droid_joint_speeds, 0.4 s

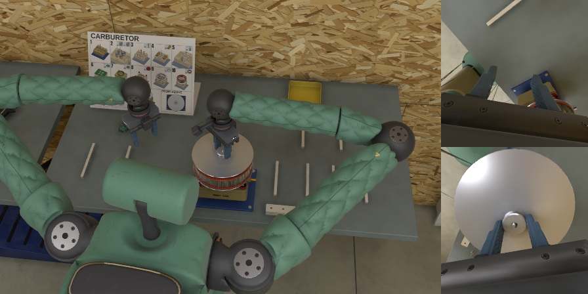R joints 105 42 -85 133 109 -94 132, 503 -80 204, -1 0 -100, 64 77 -1, 39. L joints 118 55 -97 136 -68 90 -50, 500 178 216, 0 0 -100, 76 -65 0, 60. Torso joints 528. Base. Camera -575 -334 1512, 63 15 -76, 21 -98 -2

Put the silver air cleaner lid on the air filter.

[-0.03, 0.01, -0.02, 0.02, -0.04, 0.02, 0.00, 0.74, 0.00, 0.00, 0.00, 0.00, 0.00, 0.00, 0.00, 0.45, 0.000, 0.000, 0.000, 0.000]
